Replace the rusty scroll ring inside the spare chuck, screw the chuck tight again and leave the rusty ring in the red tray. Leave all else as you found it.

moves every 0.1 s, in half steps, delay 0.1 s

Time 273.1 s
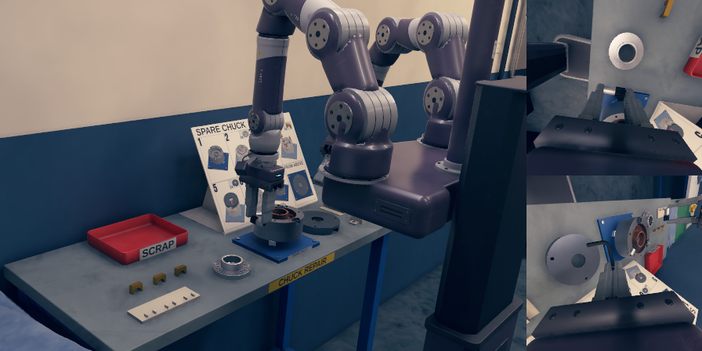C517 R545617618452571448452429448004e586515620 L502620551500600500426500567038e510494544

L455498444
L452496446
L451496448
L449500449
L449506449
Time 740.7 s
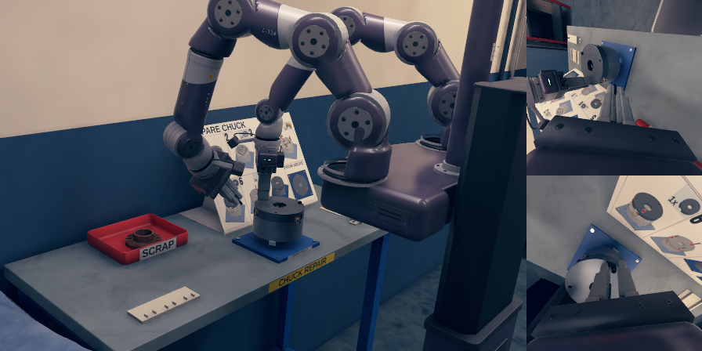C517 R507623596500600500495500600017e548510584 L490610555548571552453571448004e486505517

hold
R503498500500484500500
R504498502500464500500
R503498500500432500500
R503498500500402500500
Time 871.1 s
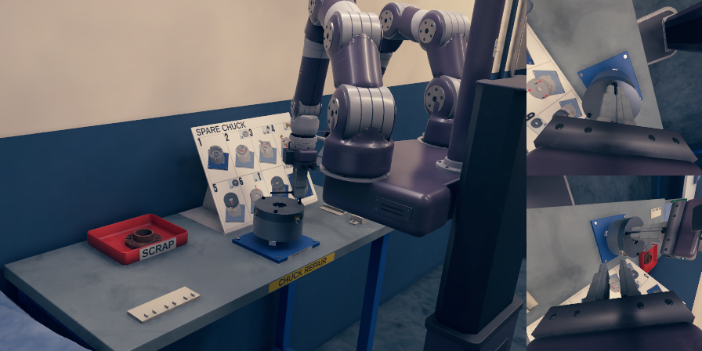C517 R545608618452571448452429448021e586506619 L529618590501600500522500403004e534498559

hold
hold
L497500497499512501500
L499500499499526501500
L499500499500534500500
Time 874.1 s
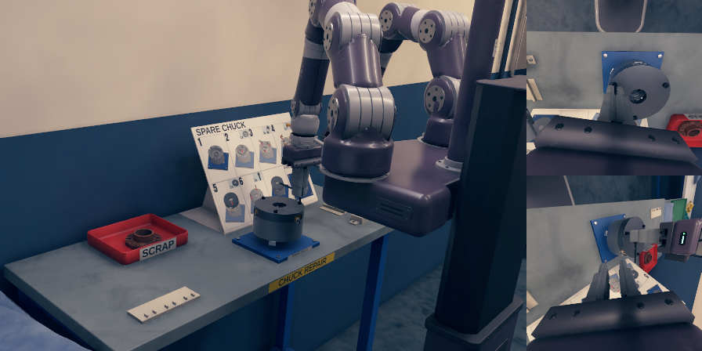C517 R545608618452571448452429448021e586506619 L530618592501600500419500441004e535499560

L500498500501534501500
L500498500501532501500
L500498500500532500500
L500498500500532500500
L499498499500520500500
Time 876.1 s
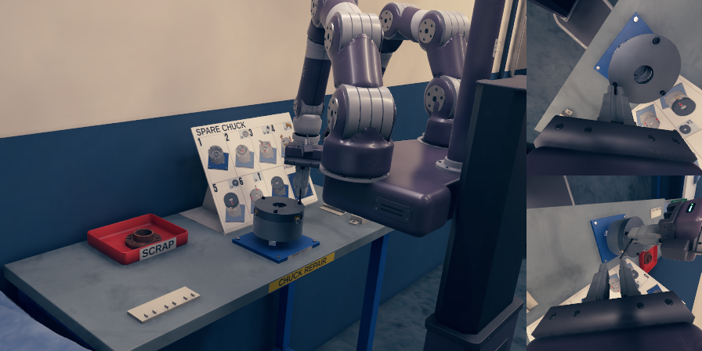C517 R545608618452571448452429448021e586506619 L531618592501600499402501521004e536499560

L499498499501504501500
L500498497501516501500
L500500497500528500500
L500500497500534500500
L500500497500532500500
L500500497501522501500
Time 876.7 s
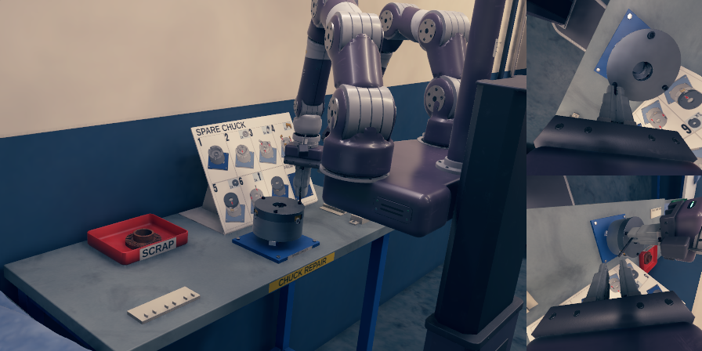C517 R545608618452571448452429448021e586506619 L531618592501600500407501536004e536499560

hold
L499500499499506501500
L499500499499504501500
hold
hold
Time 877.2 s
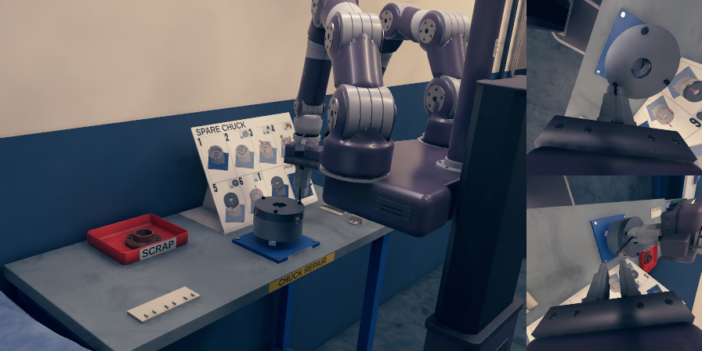C517 R545608618452571448452429448021e586506619 L531618592501600499410501544004e536499560

L500498497500516500500
L500498497500530500500
L500498497501536501500
L502498496501534501500
L500498497501524501500
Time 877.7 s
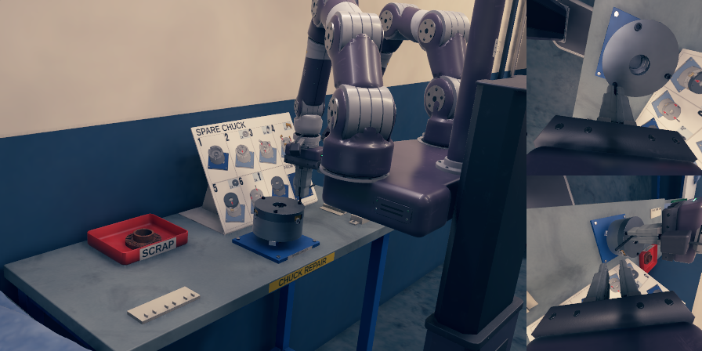C517 R545608618452571448452429448021e586506619 L532618592501600500418501557004e536499560

hold
hold
L500498497499518501500
L500498497499528501500
L500498497500524500500
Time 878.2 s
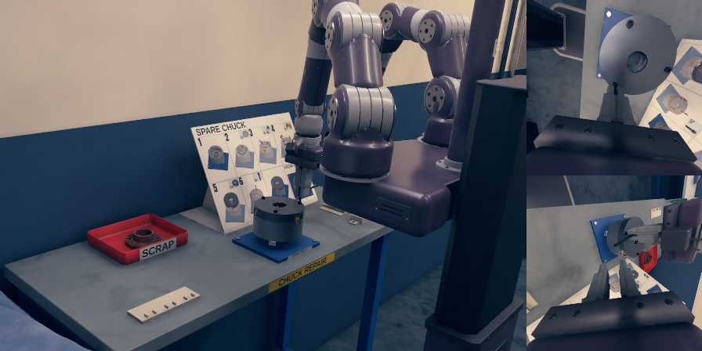C517 R545608618452571448452429448021e586506619 L532618592501600500426501567004e536499560

hold
hold
hold
L500498497501518501500
L500498497501528501500
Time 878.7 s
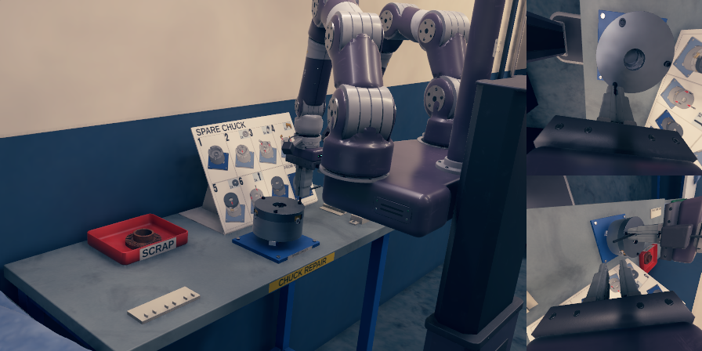C517 R545608618452571448452429448021e586506619 L532618592501600499432501573005e536499560

L500498497501524501500
hold
hold
L500498497501518501500
L502498496501530501500
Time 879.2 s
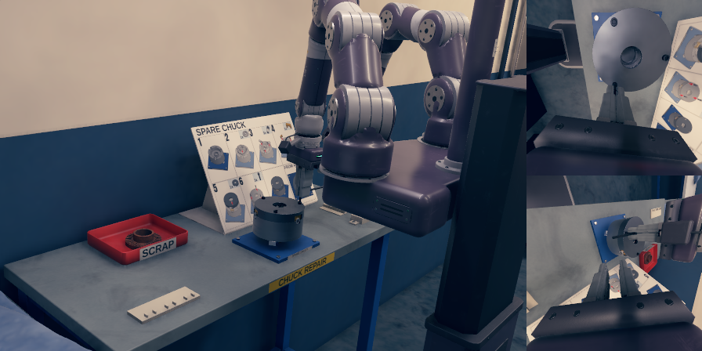C517 R545608618452571448452429448021e586506619 L532618591500600499441501580005e536499560

L502498496500526500500
hold
hold
hold
hold
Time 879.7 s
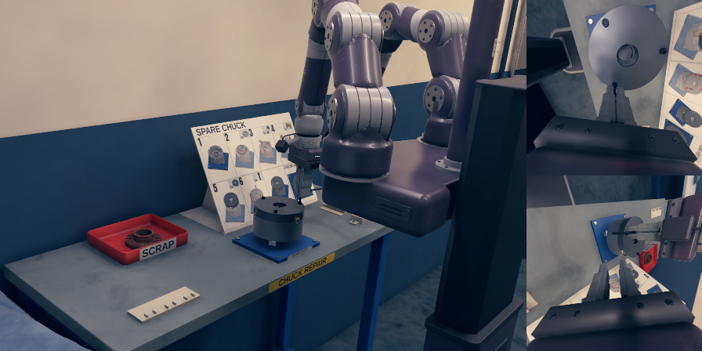C517 R545608618452571448452429448021e586506619 L532618591501600499451501587006e536499560

L500498497501496501500
L500498497501490501500
L500498497501486501500
L500498497500486500500
L500498497500490500500
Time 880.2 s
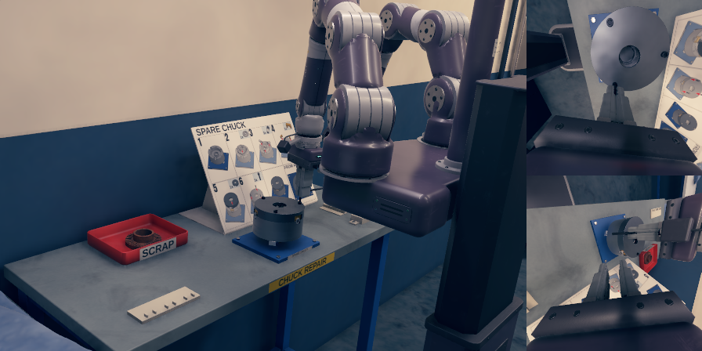C517 R545608618452571448452429448021e586506619 L532618591500600499445500583004e537499560

hold
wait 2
L500496497
L500494497
L501490499
L500486500
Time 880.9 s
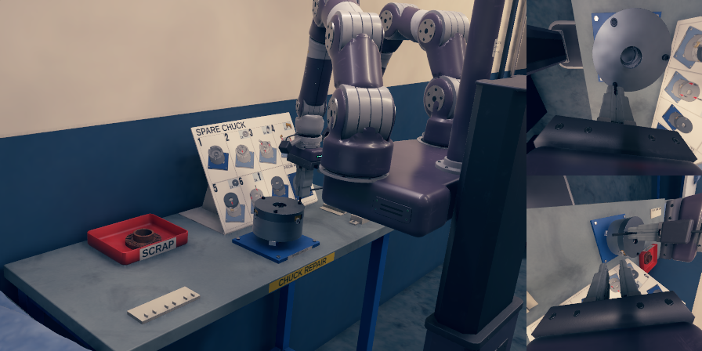C517 R545608618452571448452429448021e586506619 L532618591500600499441501581004e537499559

L499486499501496499500
L497486494500484500500
L496488493500474500500
L496488493500464500500
L496488493500454500500
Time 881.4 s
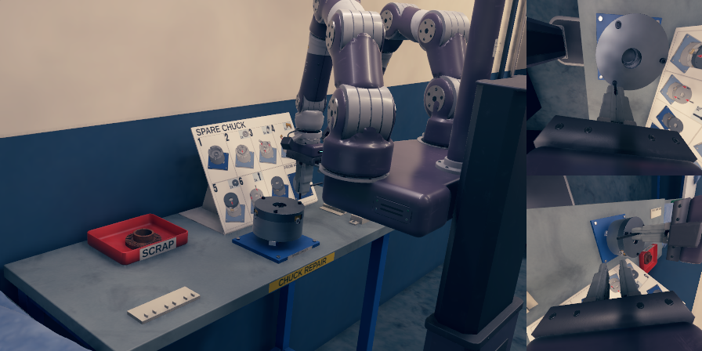C517 R545608618452571448452429448021e586506619 L532615591500600500433500574004e536497558

L495486491500450500500
L496484490500450500500
L496484490500450500500
L496486490500450500500
L493484490500450497500
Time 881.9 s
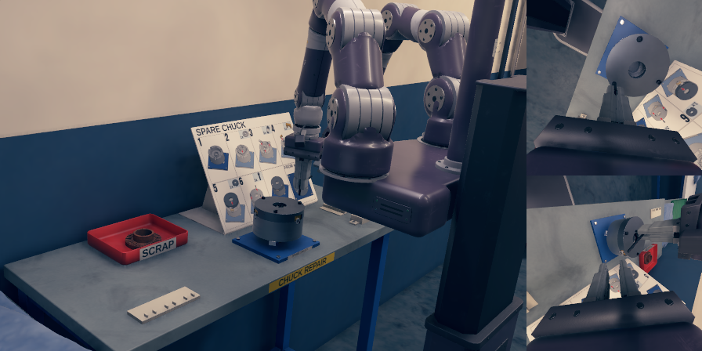C517 R545608618452571448452429448021e586506619 L530612590500600500408500539004e536494555

L492484486502450496500
R493494493 L491486484502450493500
R488488487 L492486483502450493500
R479480478 L489486483502450493500
R473472471 L489486483503452492500
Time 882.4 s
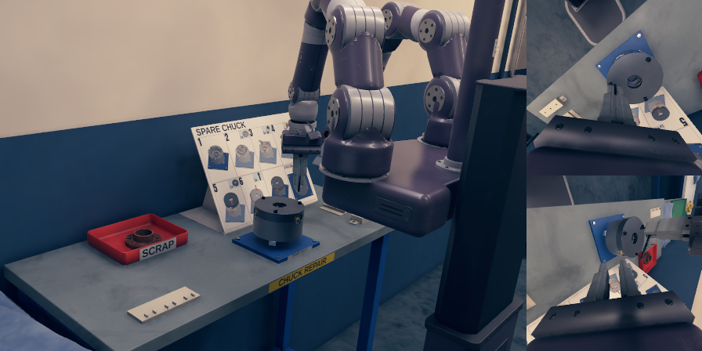C517 R544607617452571448452429448021e586505618 L528608587504600502400504494004e533491552

R467468465 L489486486503452492500
R464468462 L492484488505454490500
R463468464 L496486490510460482500
R464468465 L497486491516466474500
R464468465e493488481 L499486496522472468500e465498469
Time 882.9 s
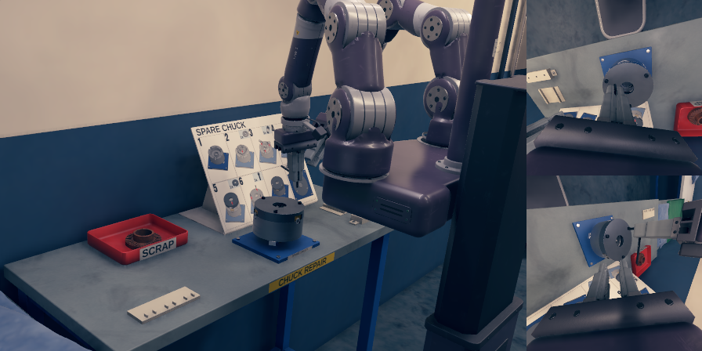C517 R535600609452571448452430448021e582499611 L526605584512599509412515454004e530487546

R464468465 L501484499525478465500
R467472468 L500484500528480463500
R471480469 L500484500528480463500
R477488472 L500484500529478464500
R482494475 L499484501526480467500
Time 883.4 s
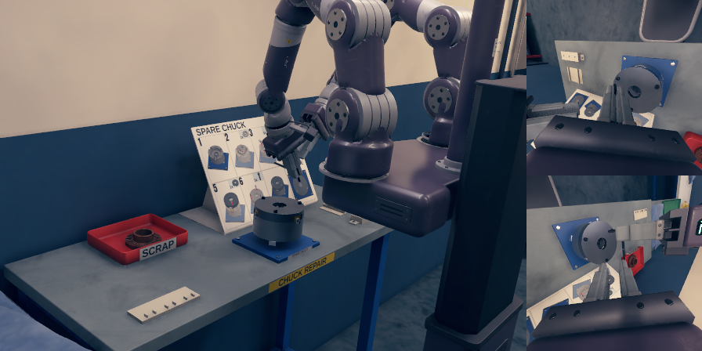C517 R526593601452571448452430448021e579494603 L526601584537586534434551445004e520489538

R482496478 L500486500520486475500
R482498478 L500490500513492485500
R485500478 L501494499506496492500
R486500480
R491500484
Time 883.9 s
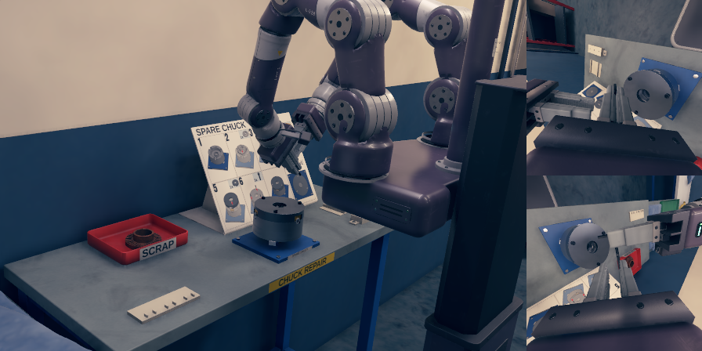C517 R521593595452571448452429448021e576494600 L525599584548571552452570447004e515494534

R495500489
hold
R500498497
hold
hold
hold
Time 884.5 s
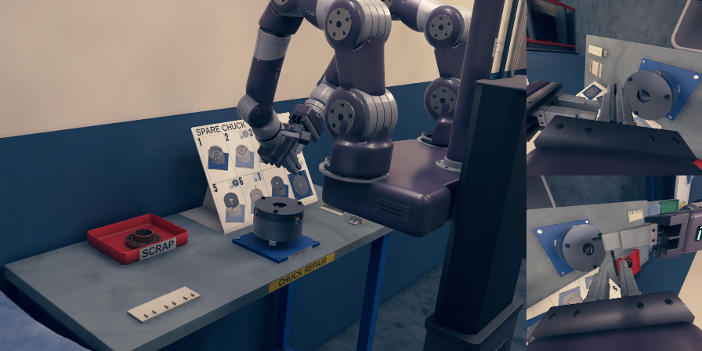C517 R519593593452571448452429448021e575494598 L525599584548571552452571447004e514494534

hold
hold
R503500500
L503500500
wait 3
R497504491
R493512487
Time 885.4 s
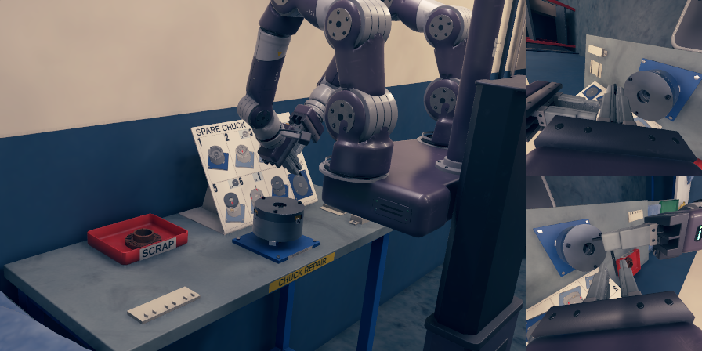C517 R519593593452571448452429448021e575494599 L526599584548571552452570447004e514494534

R489514486
R488514487
R489514486
R490512487
R493508490
